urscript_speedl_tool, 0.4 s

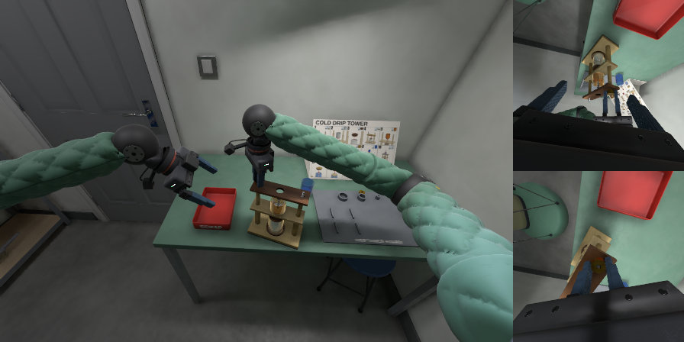R 7 438 479, 0 100 0, -40 0 92, 25. L -127 385 399, 64 75 17, -9 -15 99, 109. Base. Camera 689, 0 64 77, 100 0 0

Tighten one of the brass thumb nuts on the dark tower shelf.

speedl(in_tool([-0.001, 0.000, 0.003, 0.00, 0.00, 0.01]), a=5) # right
rq_move(165) # right
speedl(in_tool([0.000, 0.000, 0.000, 0.00, 0.00, 0.00]), a=5) # left
rq_move(2) # left
set_base([0.000, 0.000, 0.000])
